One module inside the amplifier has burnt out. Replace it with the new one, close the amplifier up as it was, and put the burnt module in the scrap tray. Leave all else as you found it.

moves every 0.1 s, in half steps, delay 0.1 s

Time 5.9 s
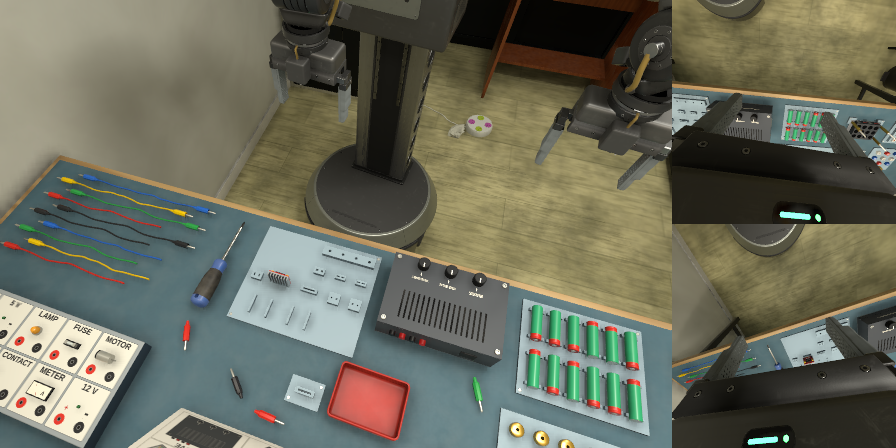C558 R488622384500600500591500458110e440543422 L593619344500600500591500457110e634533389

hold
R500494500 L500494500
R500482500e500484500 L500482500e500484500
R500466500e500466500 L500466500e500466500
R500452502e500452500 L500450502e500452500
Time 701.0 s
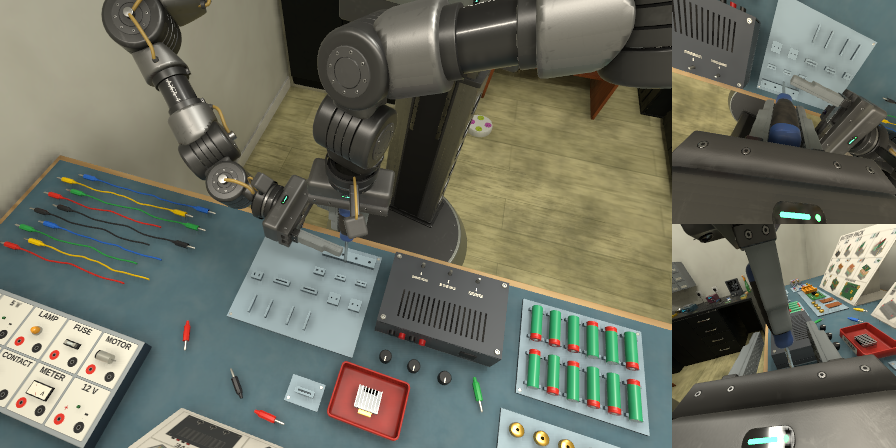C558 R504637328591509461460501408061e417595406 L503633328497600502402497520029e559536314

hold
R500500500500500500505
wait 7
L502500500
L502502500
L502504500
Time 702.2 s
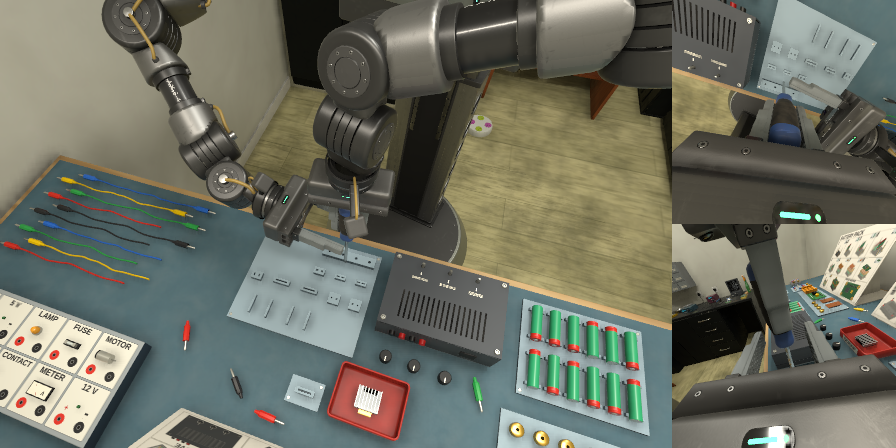C558 R504637328591509461460501408056e417595406 L503633328497600502402497520029e559536314

L502504500
hold
hold
L500500500
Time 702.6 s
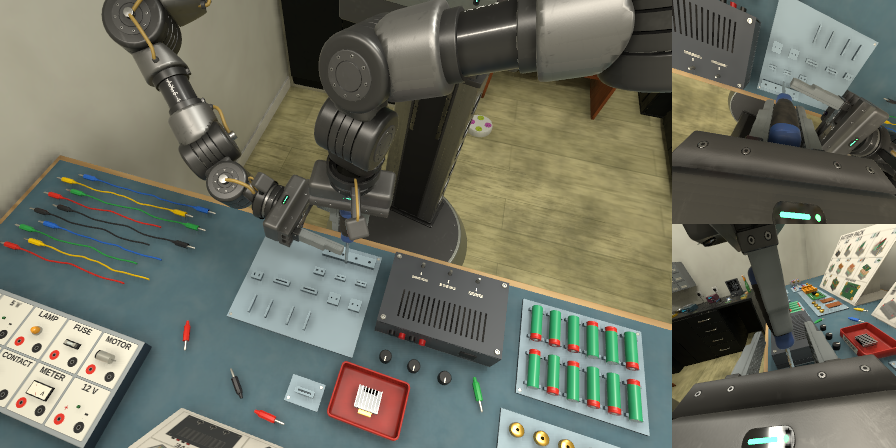C558 R504637328591509461460501408056e417595406 L504634328497600502402497520029e559536313

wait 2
R500498500500500500460
R500498500500500500460
R500500500500500500460
R500500500500500500460
R500500500500500500469
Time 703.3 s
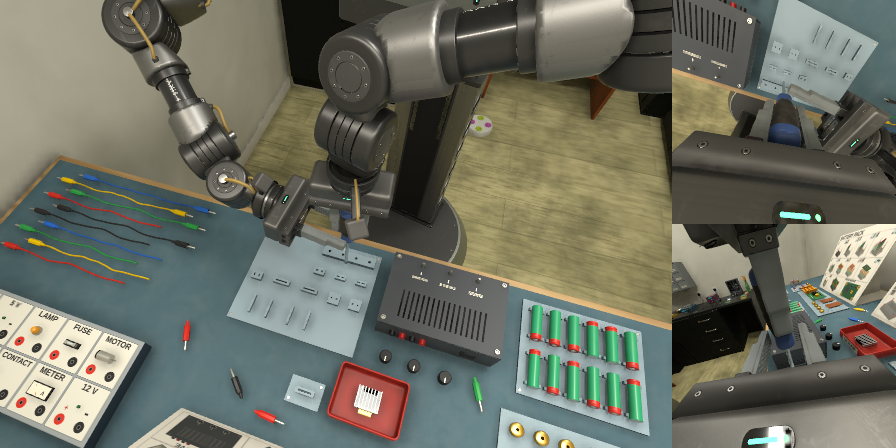C558 R504637328591509461460501408031e417595406 L504634328497600502402497520029e559536313

hold
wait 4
L502500502500500498521
hold
hold
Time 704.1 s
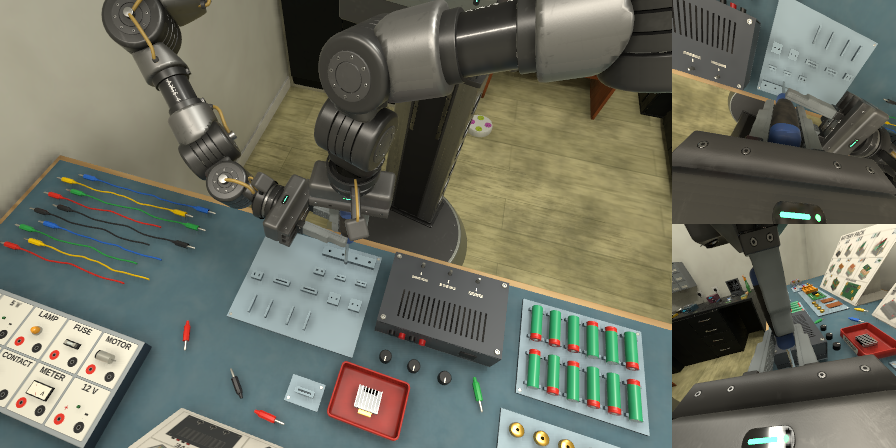C558 R504637328592509461461501408026e417595406 L504634328497600502402497519029e559536314

hold
hold
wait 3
L500488500
L502478498
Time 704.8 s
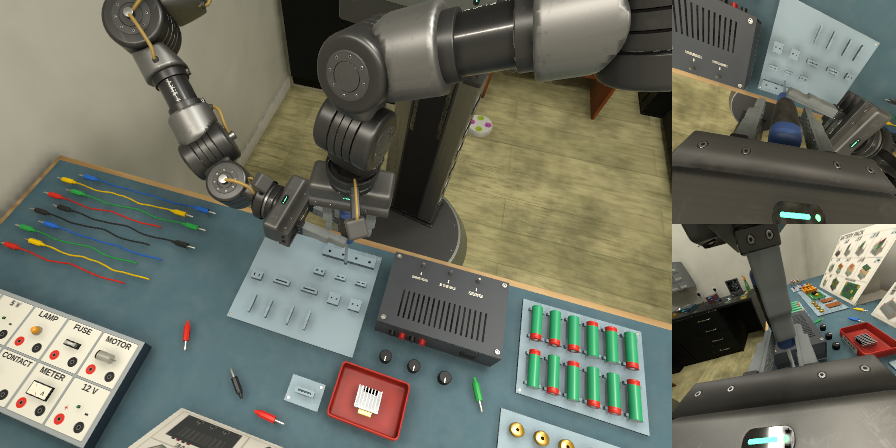C558 R504637328591509461460501408026e417595406 L504634328498600502402498519050e559536314

L502462498
L504454498
L504446500
L502446500
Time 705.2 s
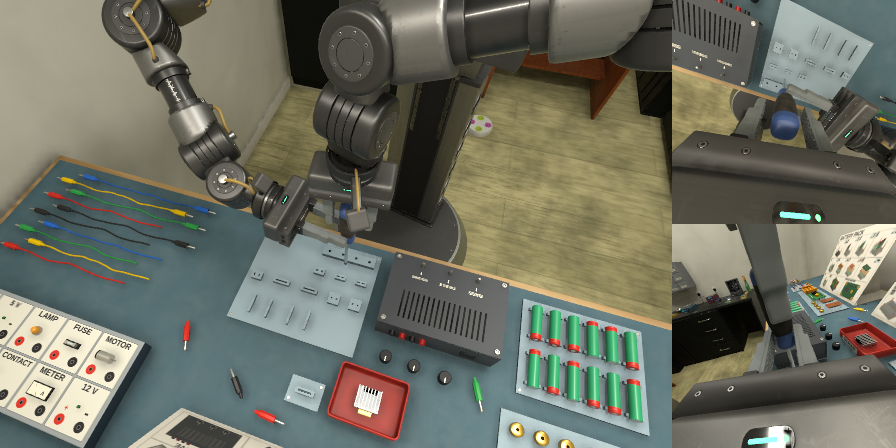C558 R504637328591509461460501408026e417595406 L504627328498600502402498519050e560532314

L502452500e513464512
L500462498e509470511
L502470498e509476507
L502478498
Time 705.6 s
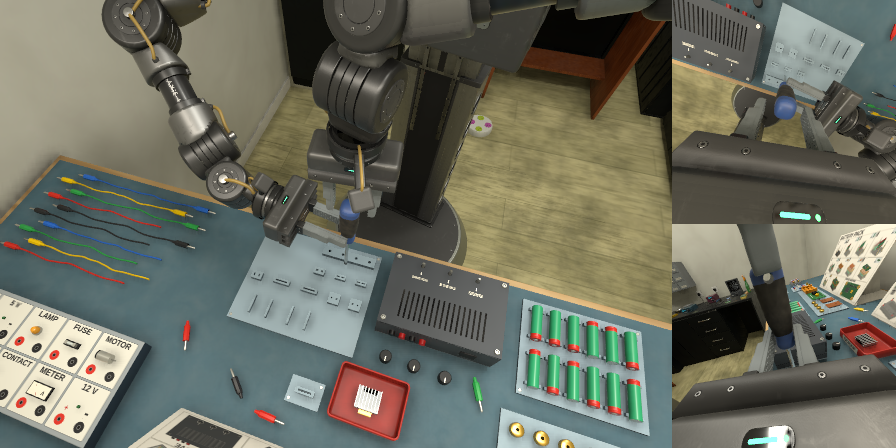C558 R504638328591509461460501408026e417596406 L504619328498600502402497519050e563525316

hold
hold
L500500500
hold
hold
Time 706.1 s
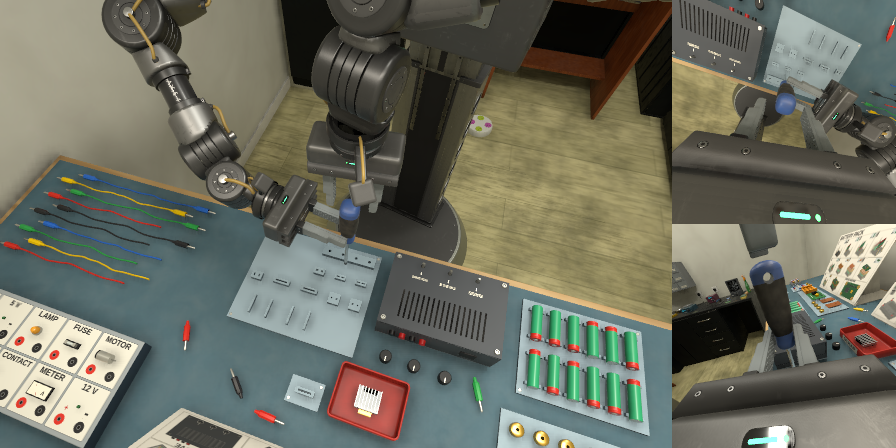C558 R504637328591509461460501408026e417595406 L505615327498600502402498519050e563523317

R492502499502506504500 L503504494500500500503
R482504496505512507500 L506508487500502500496
R468504494511520511500e478470515 L511514475500504500500
R459504493514524514500 L514518467498506500490
R454504495516528516500 L518522464498506500500
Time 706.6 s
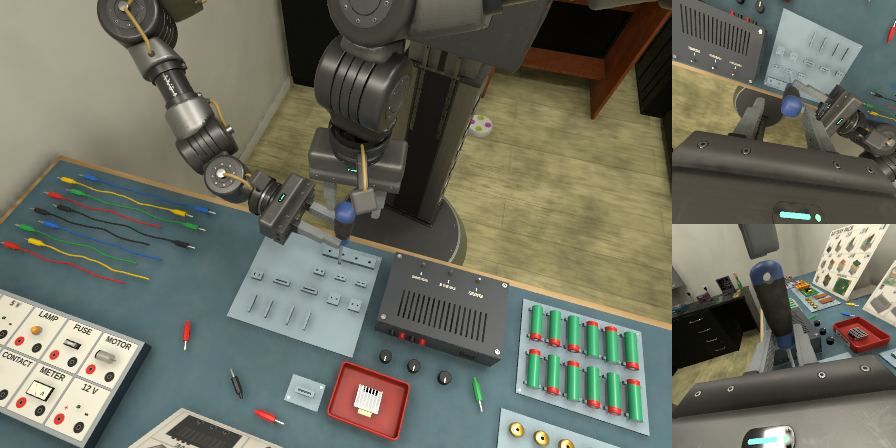C558 R501638327588514454454502411026e414593408 L505617325498600502402498521049e564524316

R452506494516528516500 L520524464498506500500
R452504496516528516500 L522524466500506498500
R450504496516528516500 L520524466500506498495
R452506496516528516500 L520522466498506498500
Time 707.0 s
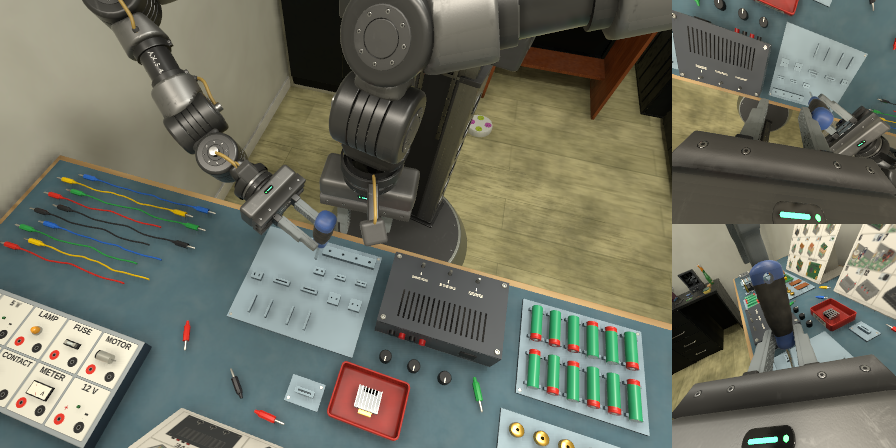C558 R492639326576529441438506422026e409586412 L509621318499600501403498525043e567527313

R454506496516528516500 L520522466498506500497
R454506496516528518500 L520522468498506500500
R454504496518528518500 L520524468
R454504496518528516500 L516526468498504500500
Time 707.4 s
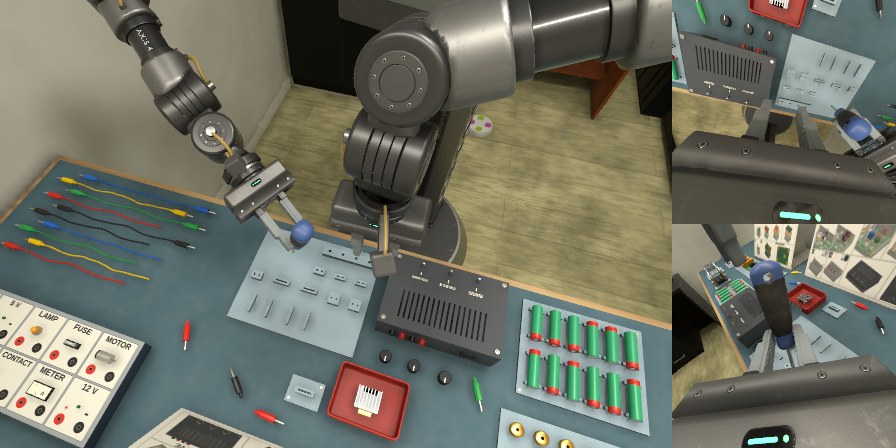C558 R482640325559543432423506436026e406580415 L513626311499600501404499529035e570530311

R454506498516530516500 L514526469498504500500
R454506498516530516500e501460488 L511528473
R452506500516528516500 L509530475500500500503
R454510498521526513500 L507534475500500500500
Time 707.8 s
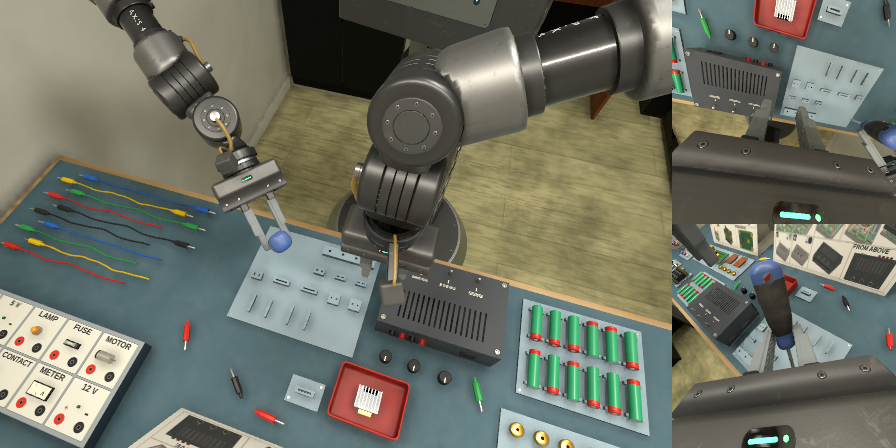C558 R473642325540557428411504454026e405573415 L515631305500600500405500531035e571533309

R456518501523526511500 L507536477
R458524499525526507500 L505538476500500500496
R460528499526524503500 L507536475
R462532501528524501500 L509538473e497522496
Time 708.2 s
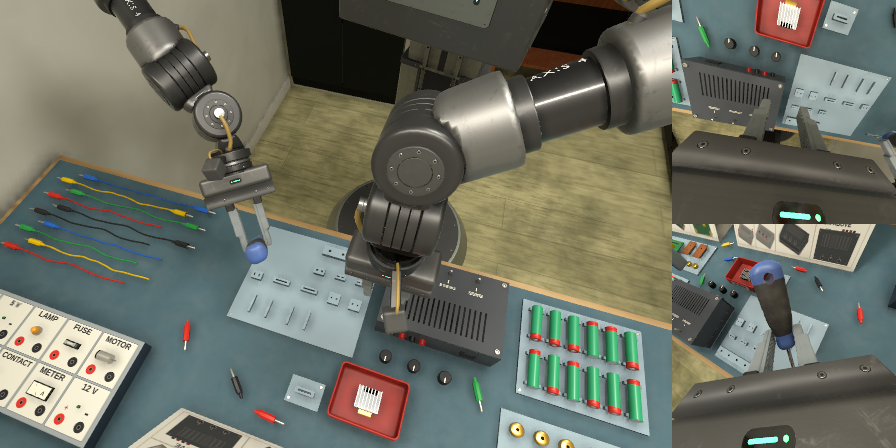C558 R464645325523570432404503470026e407566411 L517638300500600500405500531038e571539307

R461532505528524501500 L507536475e497522496
R461530509528524501500 L507536477e501532492
R460526511528524501500 L505536476e505544489
R461526509528524503500 L505538476
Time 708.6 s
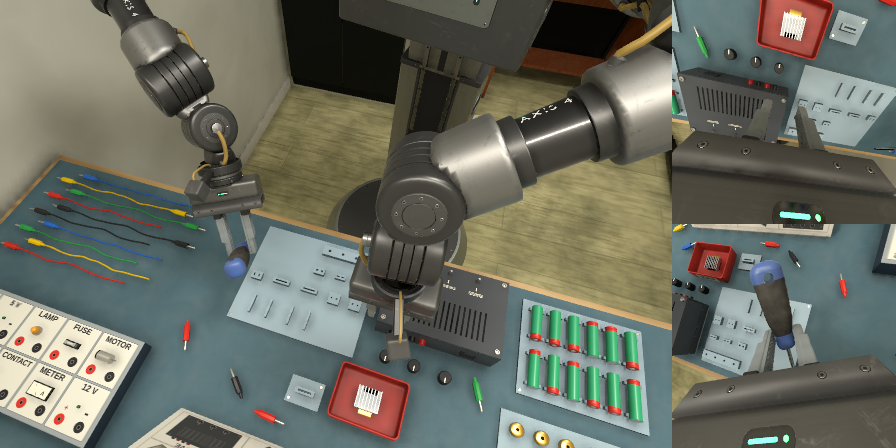C558 R456651326513582444401507487026e410563406 L518645295500600500405500531034e570544306

R463528510528524503500 L507540479
R465530510526524501500 L504540482
R465530510526526501500 L504540484
R465530508528524501500 L504540486e500538496
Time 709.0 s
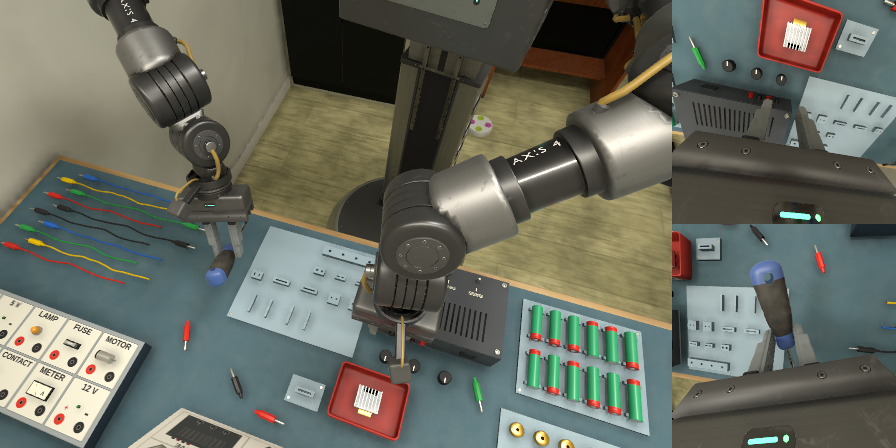C558 R449657328504591458400507505026e414562400 L519653291500600500405500531034e570552305

R463530506528524501500 L507542491e505542495
R463530506528524503500 L507542495e505542495
R467532504528524503500 L506542499
R477542507528518499500 L502544500
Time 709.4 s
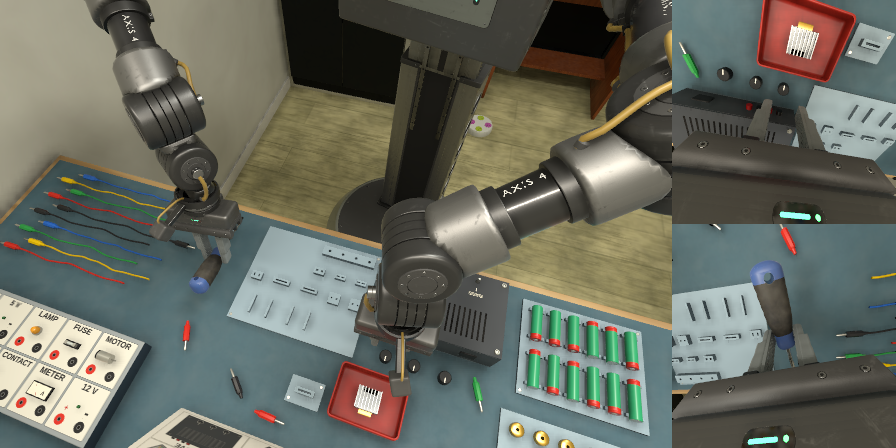C558 R441663330498597476403504523026e420563393 L520661289500600500405500531034e570559304

R485552508529512497500 L500542500
R491554507525504495500 L498536498
R498550504519500494500 L498530498
R502538502510500497500 L500524500
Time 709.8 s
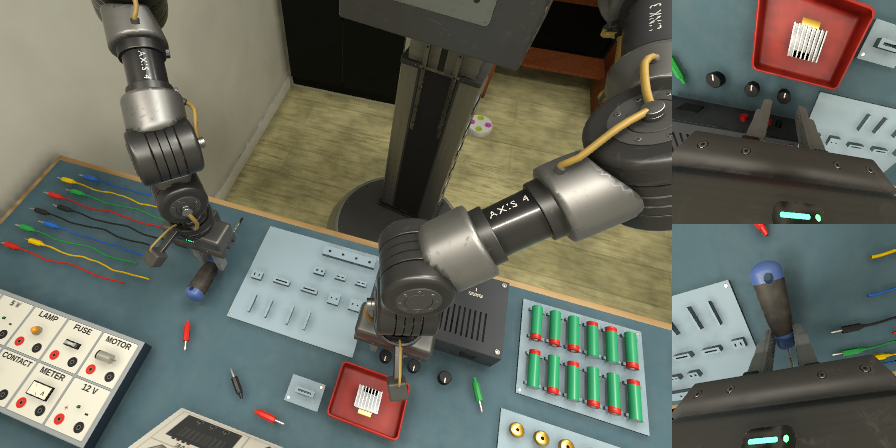C558 R438673331498600495405500532026e429570385 L520670289500600500405500531034e569566304

R502526502 L502516502
R500512502 L502508502
hold
hold
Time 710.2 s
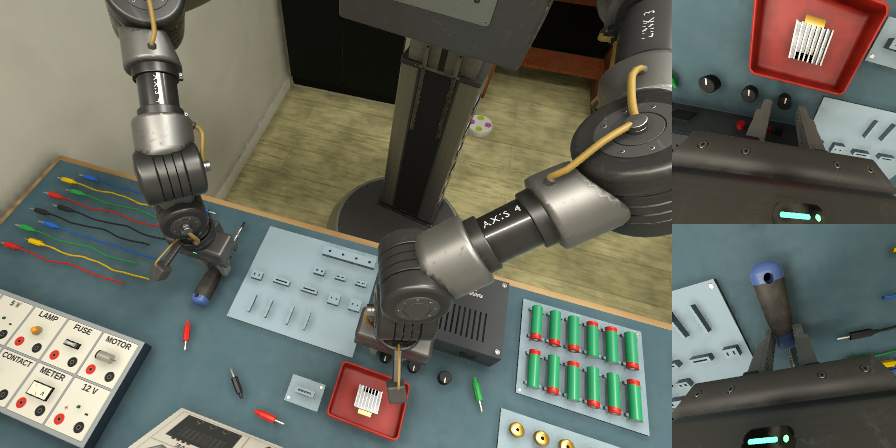C558 R438678331500600500405500532026e433574383 L520673289500600500405500531034e569568305

hold
hold
hold
L498500500
hold
L498500500
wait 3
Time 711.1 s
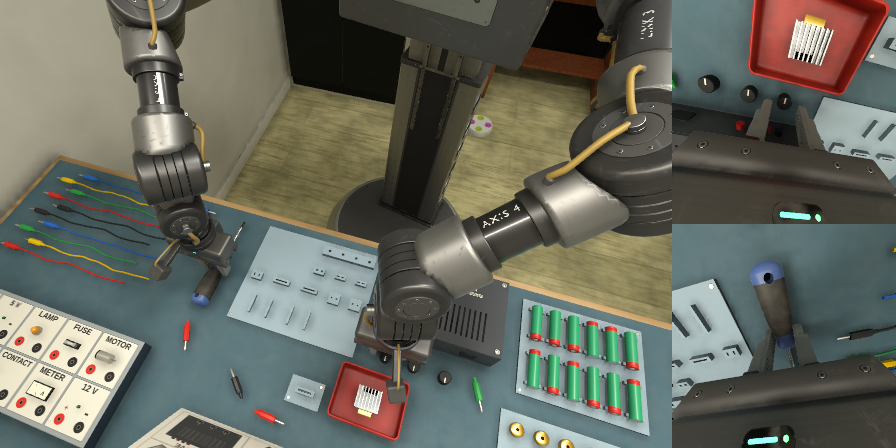C558 R438678331500600500405500532026e433574383 L520673289500600500405500531034e568569305

hold
hold
hold
hold
R500504502500500500526
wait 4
R500500500
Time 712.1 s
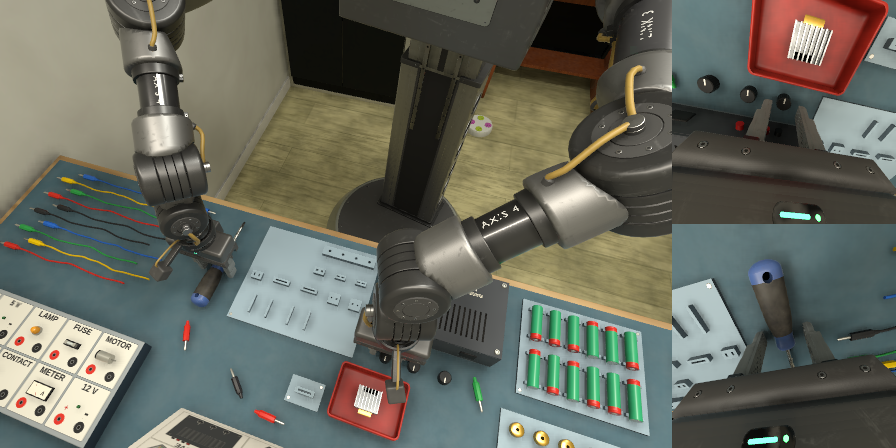C558 R438679331500600500405500532052e433575383 L520673288500600500405500531034e568569305

hold
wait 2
R500488500
R500474500 L500500500
R500456500
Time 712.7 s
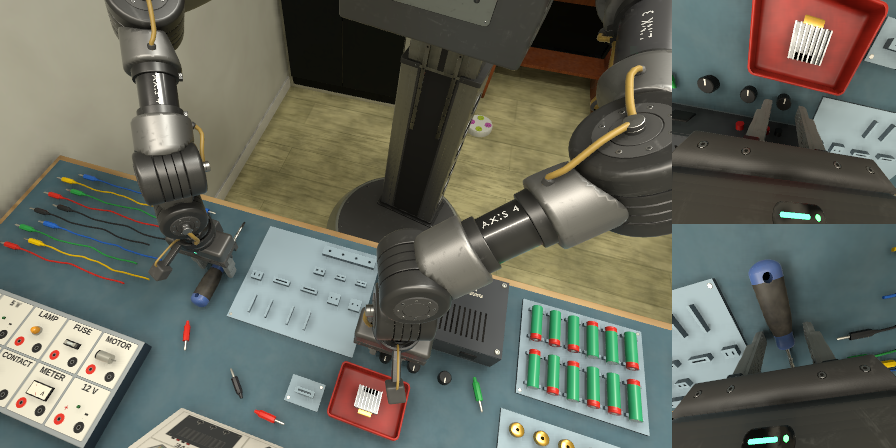C558 R438678331500600500405500532052e433575383 L520673288500600500405500531034e568569305

R500446500
R500440504
R501442510
R502444516
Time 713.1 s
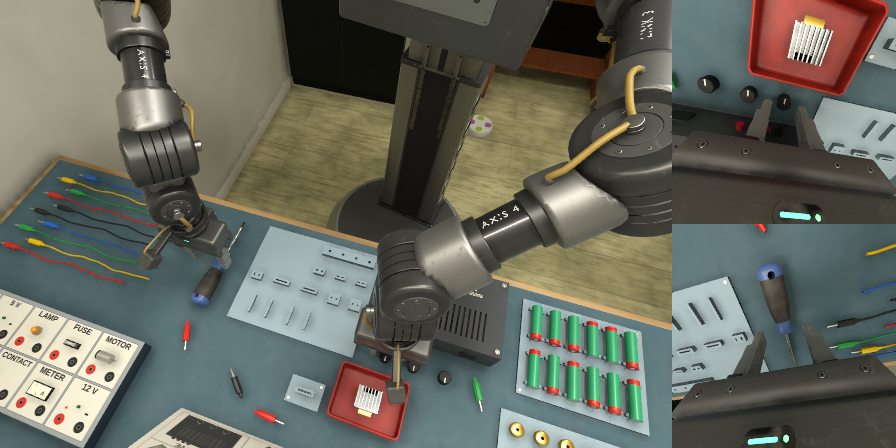C558 R438667332500600500405500532052e430567384 L520673288500600500405500531034e568569305

R503448525
R507450529
R510452533
R510452535
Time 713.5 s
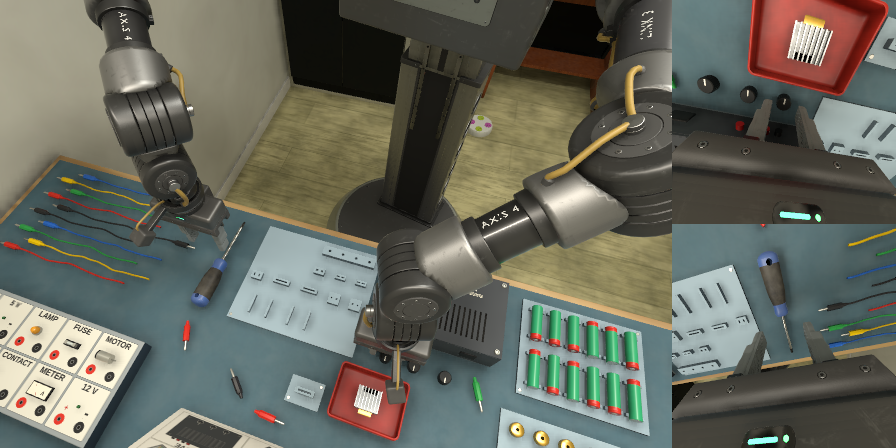C558 R439657336500600499405500532052e425559388 L520673288500600500405500531034e568569305

R506454537
R506458533
R509468529
R507476523
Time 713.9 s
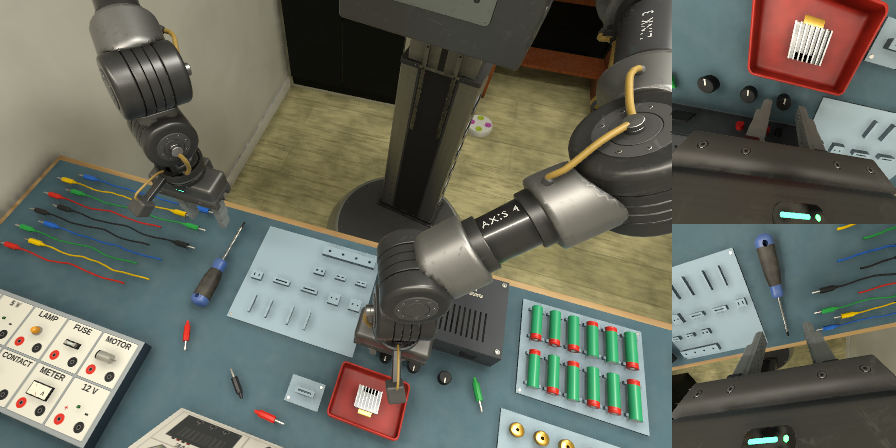C558 R440648343500600499405500532052e420553394 L520673288500600500405500531034e568569305

R504482517
R501490508
hold
hold
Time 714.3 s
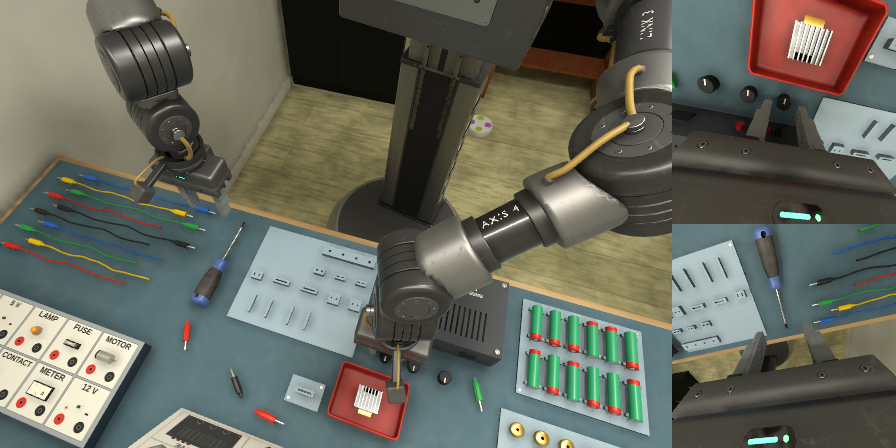C558 R441645346500600500405500532052e418550397 L520673288500600500405500531034e568569305

R500500500
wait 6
L500504500
L500510502
L500516500
L498520498
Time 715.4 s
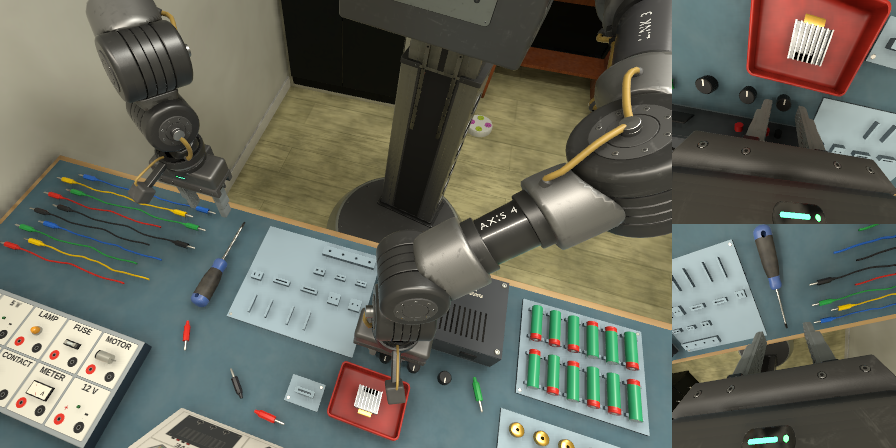C558 R441645346500600500405500532052e418550397 L520674289500600500405500531034e568569305

L500522498
L500518498
L502512498
L502510500
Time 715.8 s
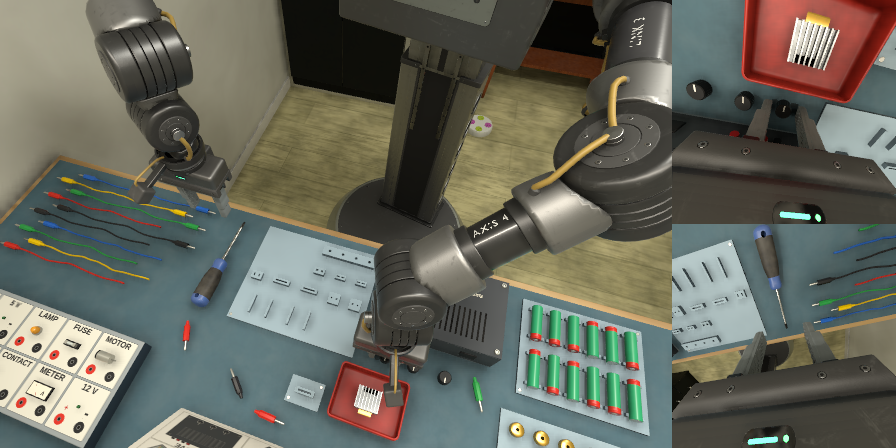C558 R441645346500600500405500532052e418550397 L520678288500600500405500531034e567572306

hold
hold
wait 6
L500500500500500500466
hold
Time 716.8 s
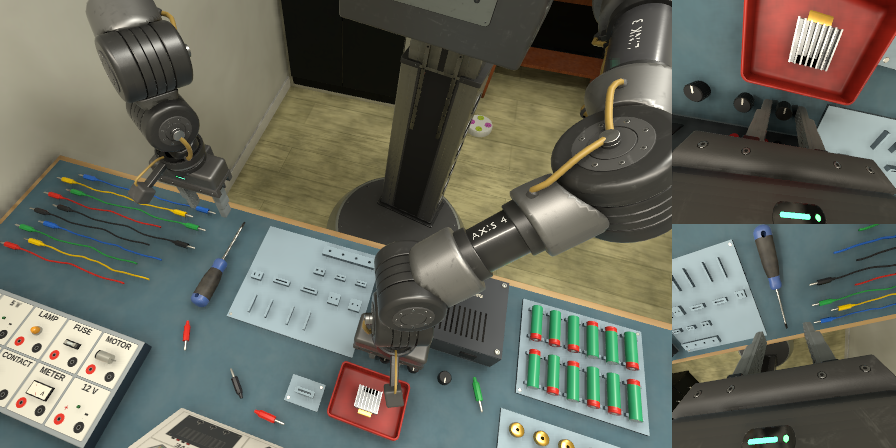C558 R441645346500600500405500532052e418550397 L520679288500600500405500531034e567573306

hold
hold
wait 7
L500486500
L500472500
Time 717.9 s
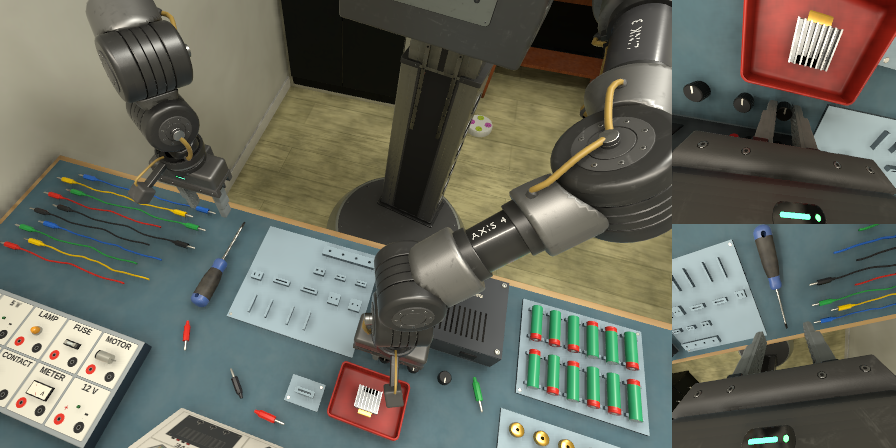C558 R441645346500600500405500532052e418550397 L520679288500600500405500531021e567573306

L498454500
L500446500
L498436500
L502438500
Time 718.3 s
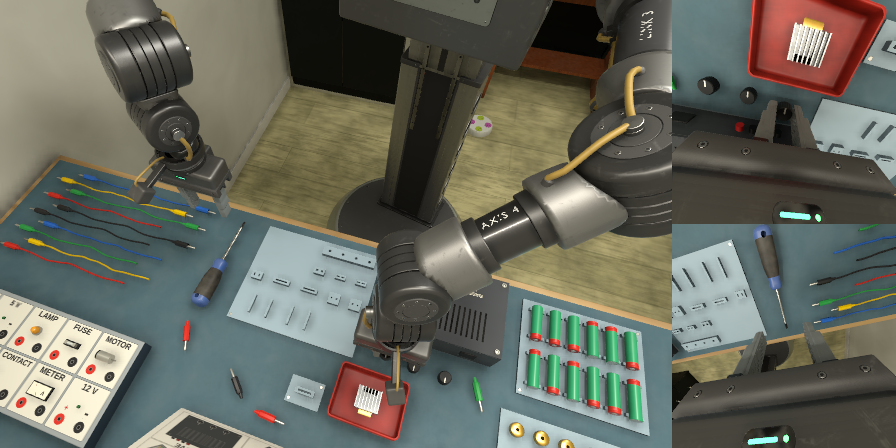C558 R441645346500600500405500532052e418550397 L520673288500600500405500531021e569568305

L502440502
L505446507
L510458519
L518474534
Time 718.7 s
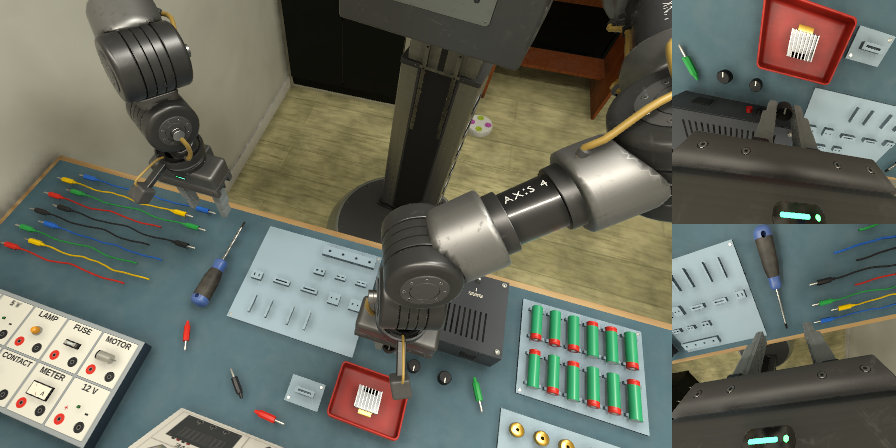C558 R441645346500600500405500532052e418550397 L520660288500600500405500531021e571559304

L523486547
L526496555e529488493
Re502494500 L531500558e527488493
L531500562
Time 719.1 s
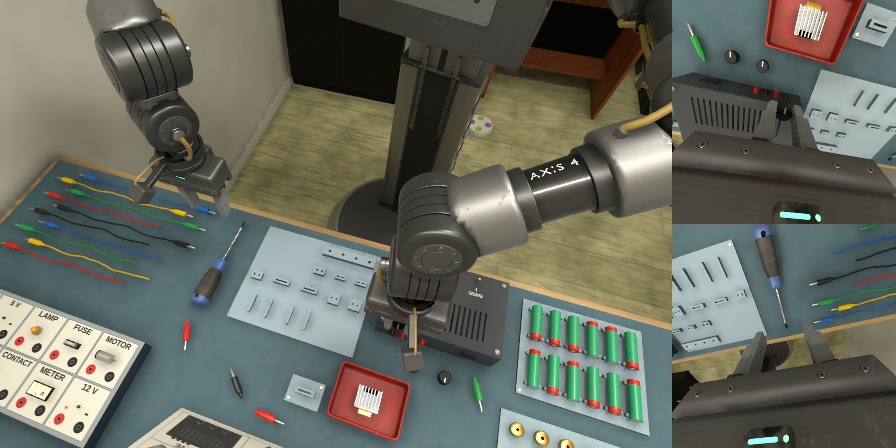C558 R441645346500600500405500532052e418550397 L523656295500600500405500531021e577556302

L531498562
L531498564
L531500562
L529500564
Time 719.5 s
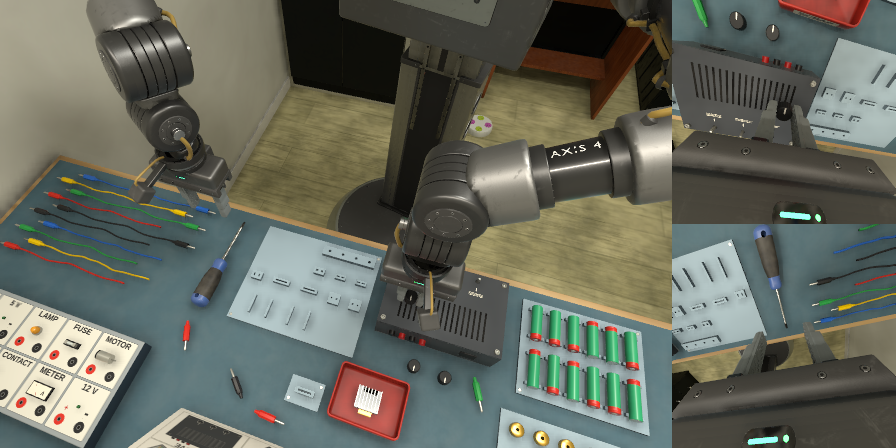C558 R441645346500600500405500532052e419550396 L530656309500600500405500531021e582555301

L529502562
L527502560
L524504551
L518506538
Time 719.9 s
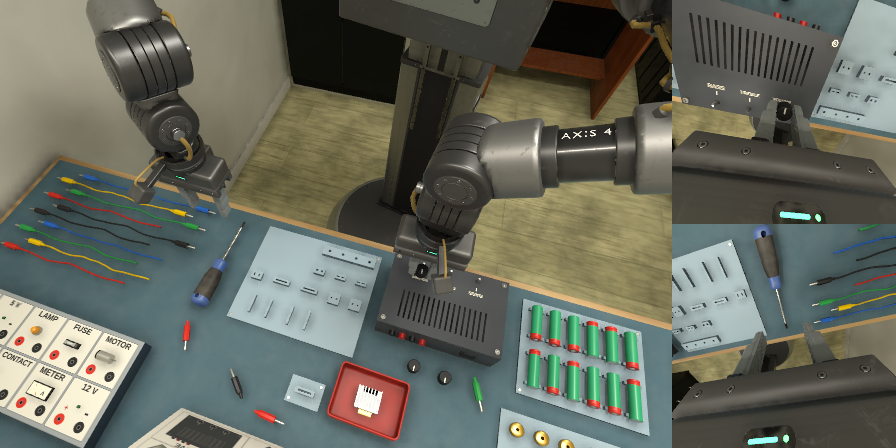C558 R441645346500600500405500532052e419550396 L536656321500600500405500531021e585556300

L510512521
L503516508
hold
hold
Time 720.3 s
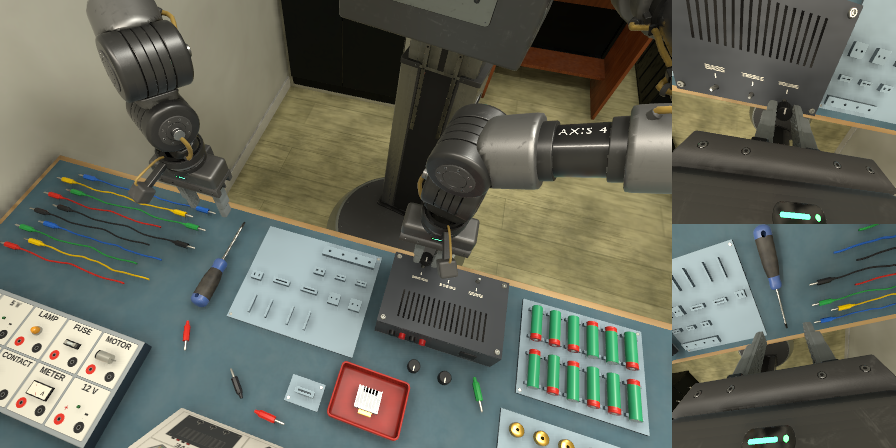C558 R441645346500600500405500532052e419550396 L539659326500600500405500531021e584558300

L500500500
hold
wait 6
L500502500
L498502498e494494501
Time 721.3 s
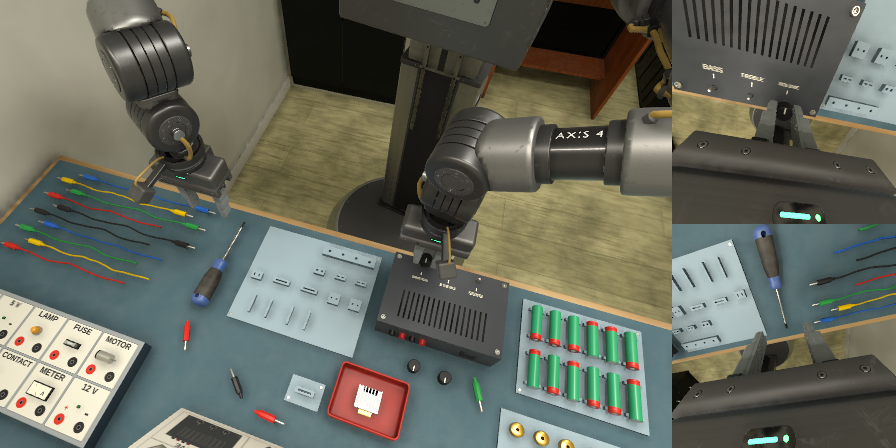C558 R441645346500600500405500532052e419550396 L539659326500600500405500531021e584558300

L498502498
L498500498
hold
hold
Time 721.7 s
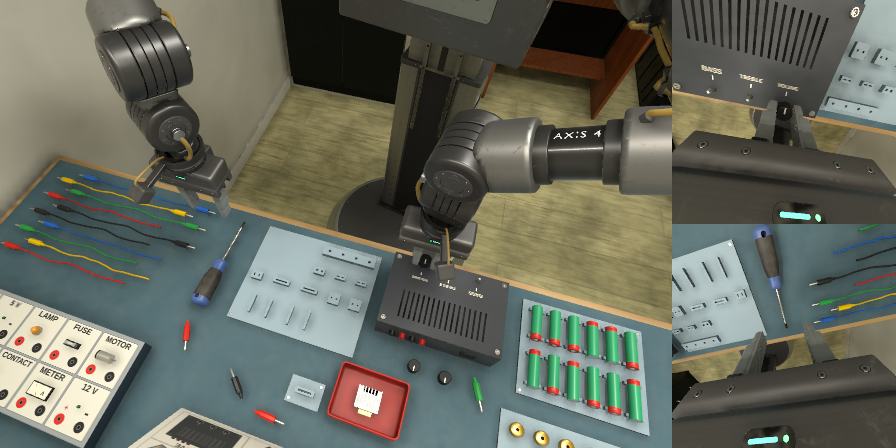C558 R441645346500600500405500532052e419549396 L538660325500600500405500531021e583558300

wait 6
L500500500
hold
L500502500
L500504500
L500506500
L500508500
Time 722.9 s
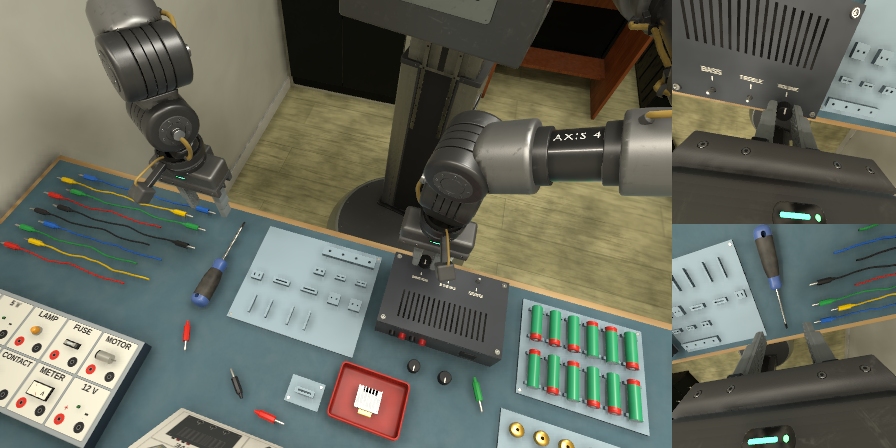C558 R441645346500600500405500532052e419549396 L538660325500600500405500531021e584558300

L500506500
L500506500
hold
hold
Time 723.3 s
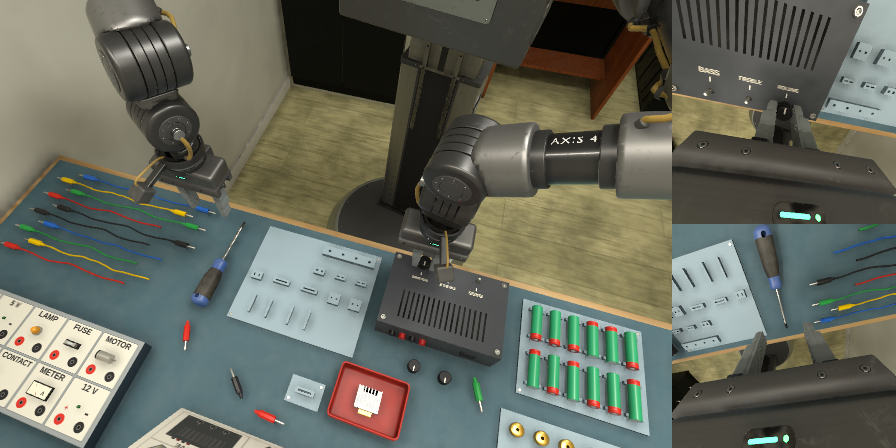C558 R441645346500600500405500532052e419549396 L538661325500600500405500531021e583559300

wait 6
L498502500
L498504500
L498506500
L498506500
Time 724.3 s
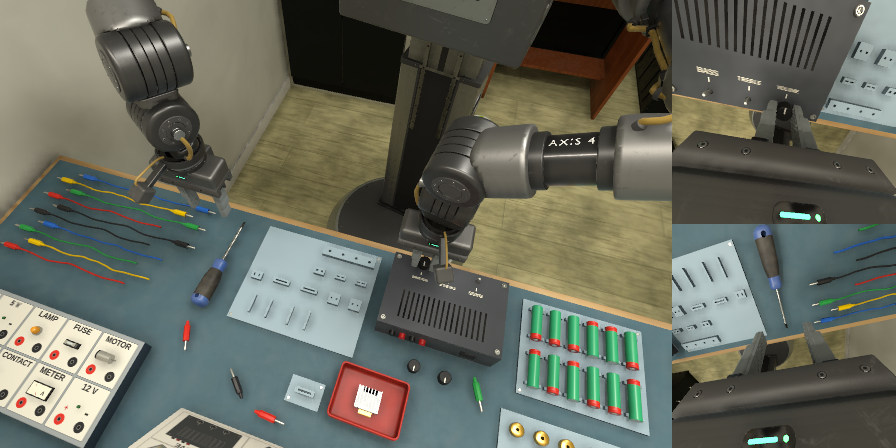C558 R441645346500600500405500532052e419549396 L538662325500600500405500531021e583559301

L498506500
L500506500
L500506500
L500506502
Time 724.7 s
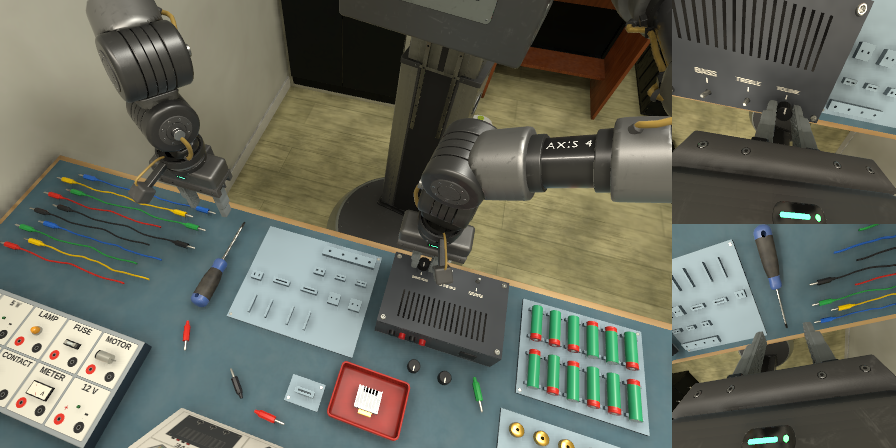C558 R441645346500600500405500532052e419549396 L538663325500600500405500531021e583560301

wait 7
L498502500
L498500500
L496498500
L496496498
L496494498
hold
hold
hold
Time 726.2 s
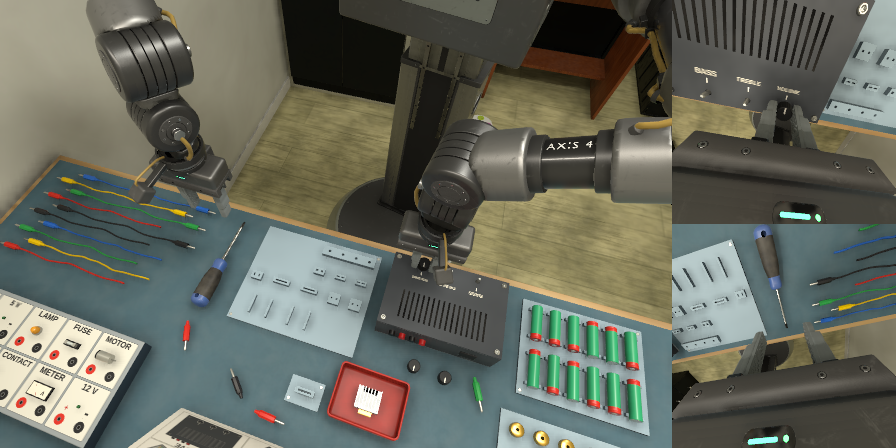C558 R441645346500600500405500532052e419549396 L538663325500600500405500531021e583560300

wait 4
L496496500500500500515
L496496500500500500513
L498496500
hold
hold
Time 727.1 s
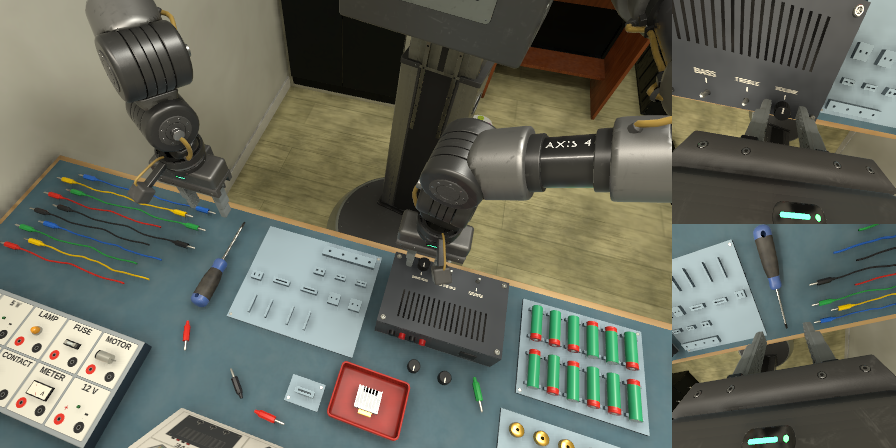C558 R441645346500600500405500532052e419549396 L538662325500600500405500531036e583560301

hold
hold
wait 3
L502500500
hold
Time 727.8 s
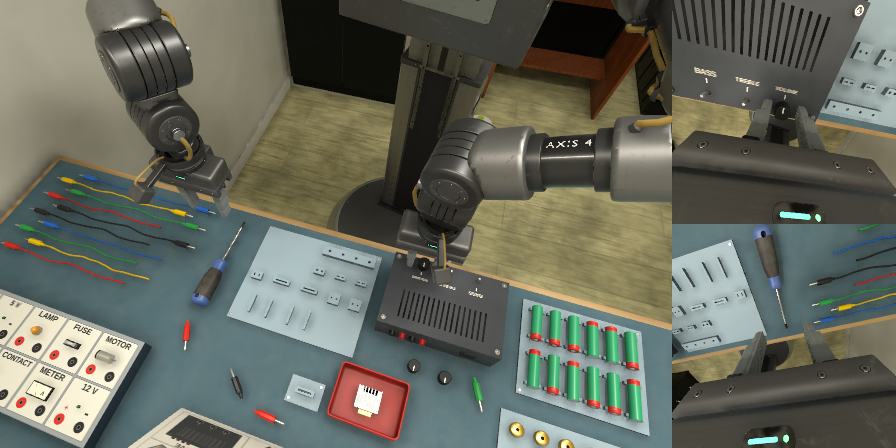C558 R441645346500600500405500532052e419549396 L538662325500600500405500531034e583560301

L502500500
hold
hold
L500488502
L500474500
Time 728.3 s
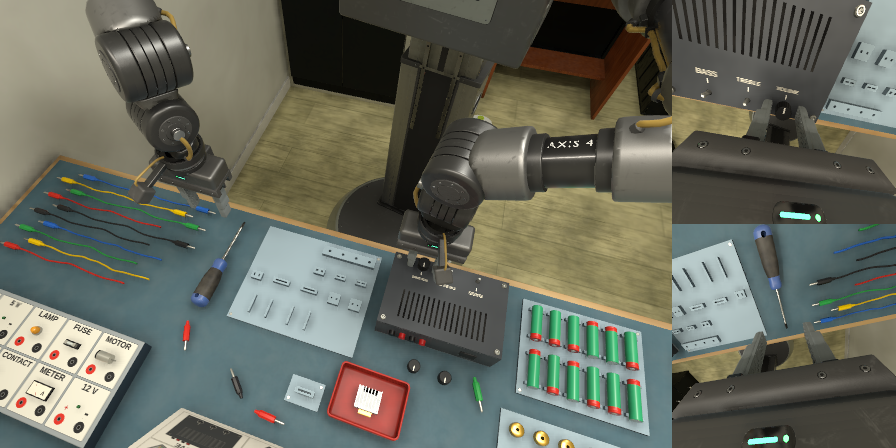C558 R441645346500600500405500532052e419549396 L538662325500600500405500531034e583560300

L499466488
L499470474
L497482455
L495494441
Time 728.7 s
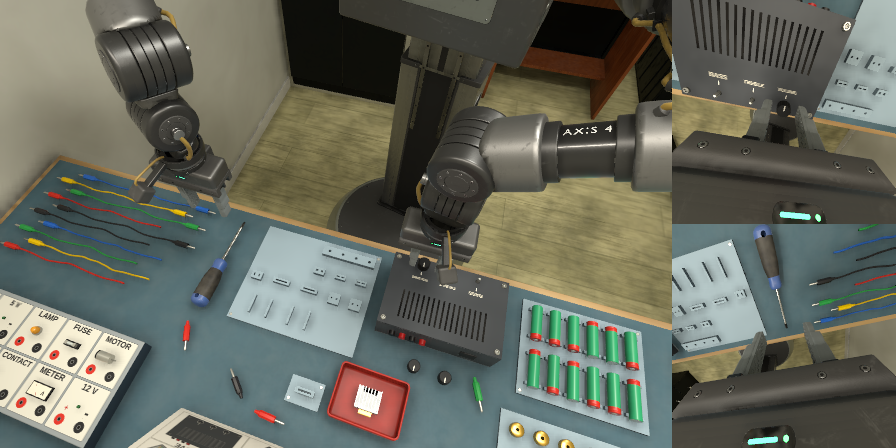C558 R441645346500600500405500532052e419549396 L538656322500600500405500531034e585556300

R500500500 L494500431
L494502431
L492502433
L490502434
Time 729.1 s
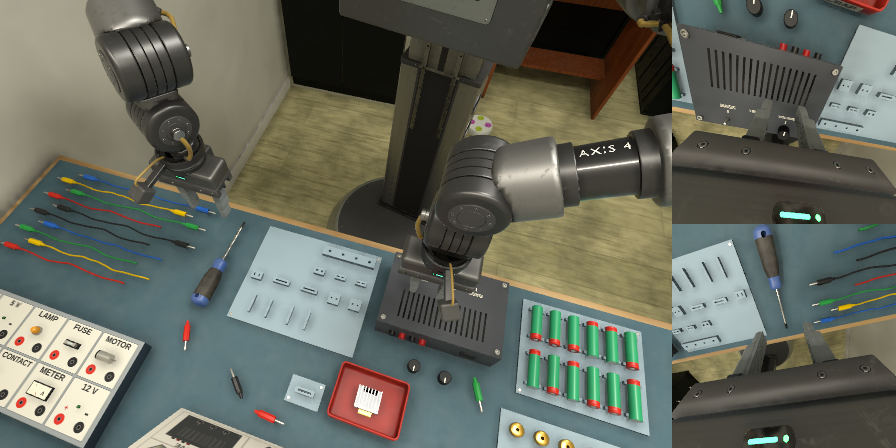C558 R441645346500600500405500532052e419549396 L537656309500600501405500531034e588555300

L490502434
L490504434
L488504430
L488506432
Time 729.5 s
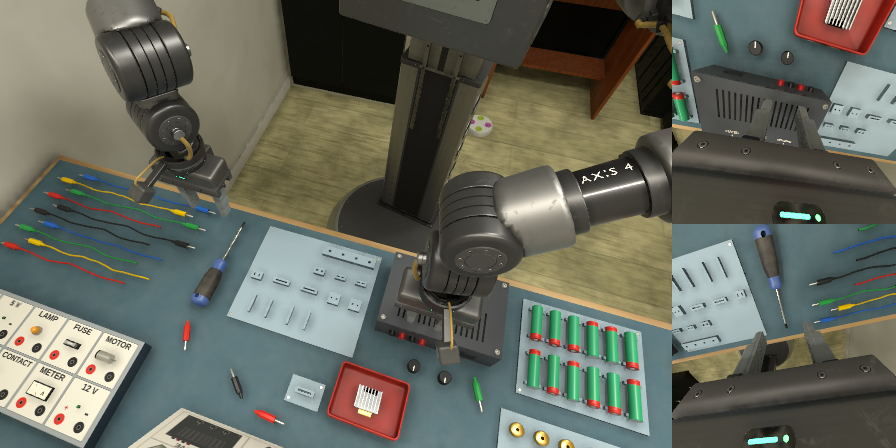C558 R441645346500600500405500532052e419549396 L535657297500600501405500531034e587556300

L491514441
L493526455
L495544471
L497554488498500502500
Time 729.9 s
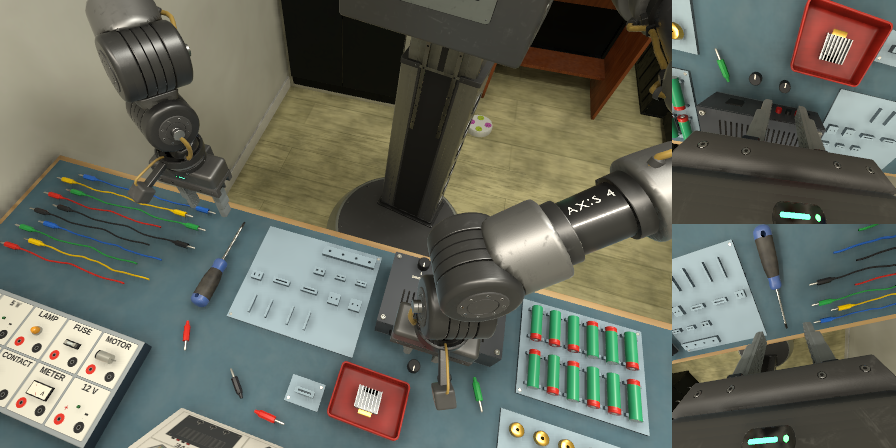C558 R441645346500600500405500532052e419549396 L532661285500600501405500531034e583559301

L502556496
L504548498
L502536500
L500526502
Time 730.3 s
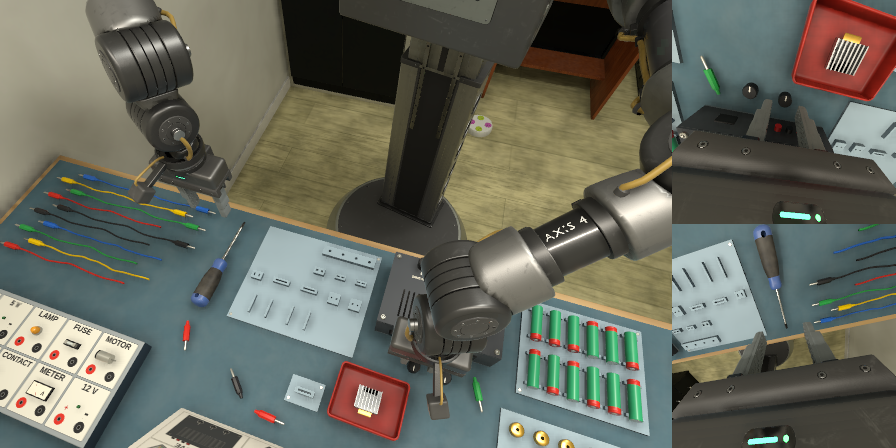C558 R441645346500600500405500532052e419549396 L532670284500600500405500531034e581566301

L498514500
hold
hold
hold
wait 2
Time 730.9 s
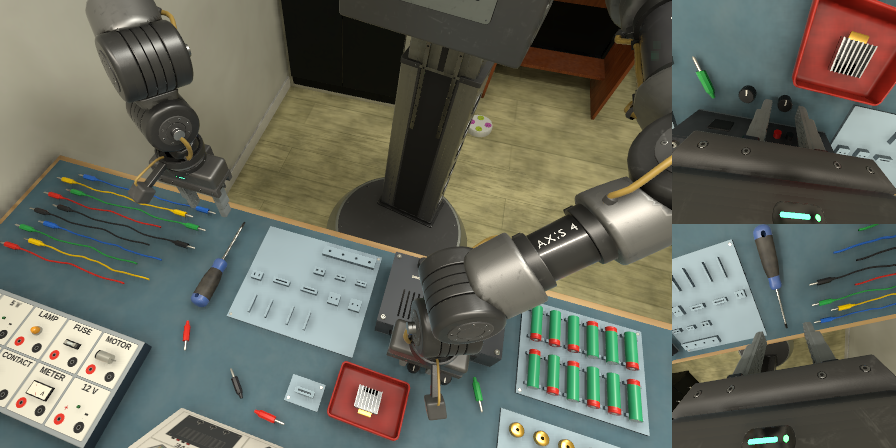C558 R441645346500600500405500532052e419549396 L532674284500600500405500531034e580569301

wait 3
L500504502
L500508502
L500516502
L500520500
L500520500
